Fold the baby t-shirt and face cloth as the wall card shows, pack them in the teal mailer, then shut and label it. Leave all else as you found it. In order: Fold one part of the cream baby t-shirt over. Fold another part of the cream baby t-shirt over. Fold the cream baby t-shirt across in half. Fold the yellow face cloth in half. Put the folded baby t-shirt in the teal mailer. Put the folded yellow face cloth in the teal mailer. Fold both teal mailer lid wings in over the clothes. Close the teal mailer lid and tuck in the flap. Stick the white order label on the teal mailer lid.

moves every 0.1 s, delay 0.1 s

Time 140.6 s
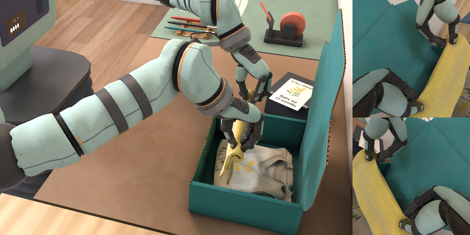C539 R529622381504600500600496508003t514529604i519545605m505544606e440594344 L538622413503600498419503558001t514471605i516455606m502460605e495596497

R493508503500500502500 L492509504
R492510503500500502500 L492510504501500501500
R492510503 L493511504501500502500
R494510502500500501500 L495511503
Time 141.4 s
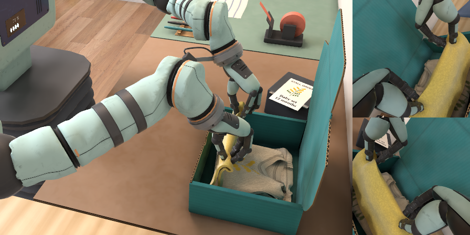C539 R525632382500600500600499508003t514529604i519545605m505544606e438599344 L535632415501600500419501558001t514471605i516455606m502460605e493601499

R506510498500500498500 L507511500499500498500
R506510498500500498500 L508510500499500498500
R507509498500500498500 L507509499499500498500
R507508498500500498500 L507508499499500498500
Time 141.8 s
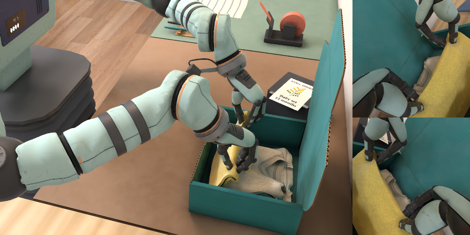C539 R528636381503600500600497508003t514529604i519545605m505544606e438602346 L537637414502600499419503558001t514471605i516455606m502460605e492603498

R507508498500500498500 L508508499499500498500
R507507497500501498500 L508507499
R507507498500500498500 L508506500499500499500
R507506498499500498500 L507506499498500498500
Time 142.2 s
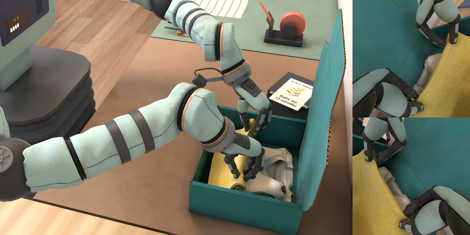C539 R532641380505600501600495508003t514529604i519545605m505544606e439605348 L542642413505600497419505558001t514471605i516455606m502460605e491604496

R507506498499500498500 L507507499
R506506498500500498500 L507507500499500498500
R506507498500500498500 L506506500499500498500
R506506498500500498500 L506506500499500498500
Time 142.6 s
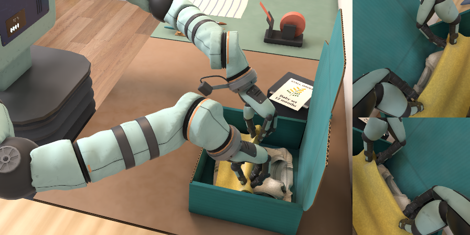C539 R536645379508600500599492508003t515529604i519545605m505544607e440606350 L545645412507600496419508558001t514471605i516455606m502460605e491605495

R504504498500500498500 L505504500
R503503499 L504503500499500499500
hold
R500498501500500499500
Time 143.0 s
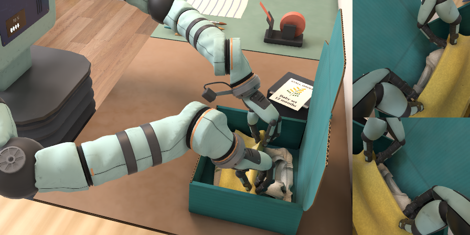C539 R538648378510600501599490508003t515529604i519545605m505544607e441608352 L548648411508599494419510558001t514471605i516455606m502460605e490605493

hold
hold
R500498500t500517494i497489495 L500498501t501481493
Rt499510497i498496498m498498498 L501498501t500489496i501508497m502500499
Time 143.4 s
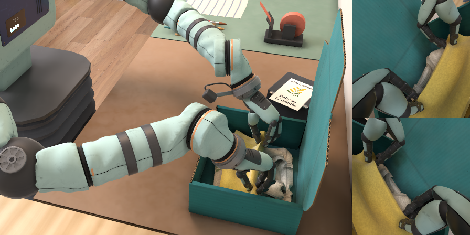C539 R539648378511599501599489508003t514529604i519545605m505544607e441608352 L548648411509599494419510558001t514471605i516455606m502460605e490605493

R501497500t499495500i499510500m498511500 L501497501t499504499i501492500m501486500
R502497499t499485500i501518500m499523500 L502497501t498515500i501483500m500477501
R502497500t499483500i500519499m500519499 L502497500t498517500i500480498m501481499
R501497501t499487500 L501497500t499514500m501486499
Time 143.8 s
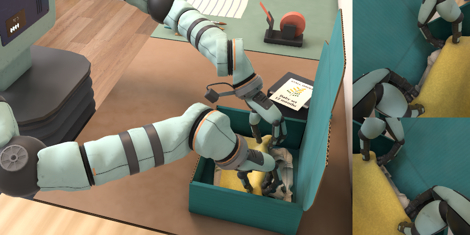C539 R540648378511599501599489508024t513521604i518557606m503559607e441607352 L549648411509599494419510558023t513479604i518444606m502443606e490605492

R501497500t500495500i500506500 L501497501t500506500i500493499m501494499
R501497500t500499500 L501497501t500501500
R501497501 L501497500
R501496501i500499500 L500496500i500501500
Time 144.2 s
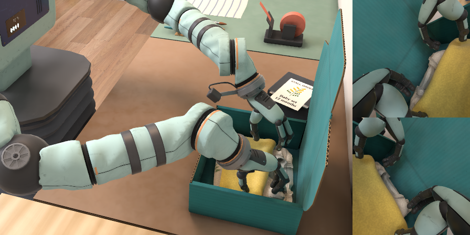C539 R541648378511599501599489508041t513513604i518567605m504566605e442607353 L550648411509599494419510558041t513487604i518434605m503434605e490604492

R500491501 L499492501
R499486501 L499486501
R498481501 L498481501
R498477501 L498477502
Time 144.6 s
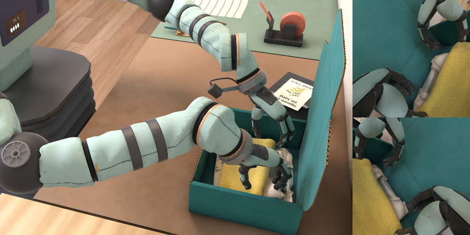C539 R541644378511599501599489508040t513513604i518566605m504566605e443606352 L550644410509599494419510558040t513487604i518434605m503434605e491603491

R496474502 L496474502
R493472503500500499500 L492473503499500499500
R489471504500500498500 L489471504
R487471505500500498500 L487470505499500499500
